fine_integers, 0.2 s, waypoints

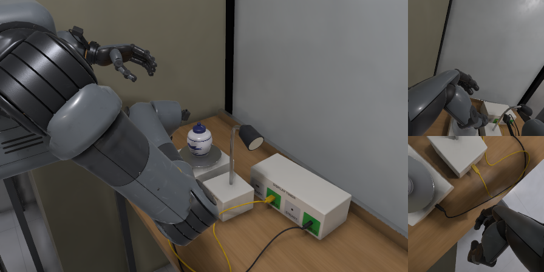R 349 151 140, -18 80 -57, -6 -59 -81, 13, tips 17 26 108, 26 67 109, 6 44 75, -13 40 67. L 410 253 381, 30 -82 -49, -95 -26 -14, 57, tips 17 -10 124, 27 -83 125, 6 -84 125, -16 -84 121. Base. Camera 13 -675 766, 46 72 -52, 83 -55 -2
34926,15063,13978,-21896,-373,2292,1256,1731,2606,10809,2576,6671,10898,560,4353,7503,-1310,4023,6662,41040,25294,38107,18054,-14981,11864,5712,1669,-985,12372,2687,-8322,12479,560,-8372,12464,-1588,-8364,12106,0,0,0

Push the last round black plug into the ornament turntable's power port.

done
